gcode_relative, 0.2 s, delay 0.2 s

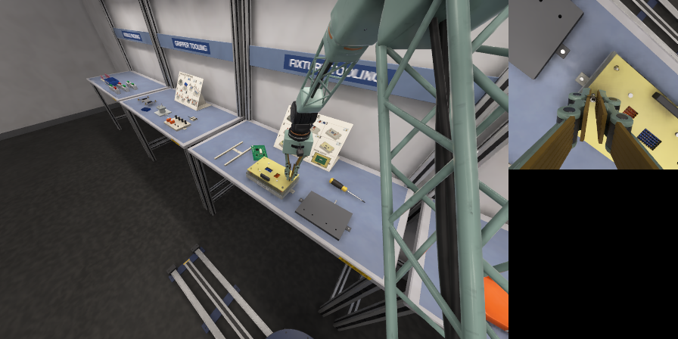R 696 348 970, 0 0 -100, -28 96 0, 9. Camera 55 246 1590, 66 32 -68, 43 -90 0

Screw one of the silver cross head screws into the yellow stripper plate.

G91 G1 X0.3 Y-0.2 Z-6.7 A0.0 B0.0 C0.0 S0.0
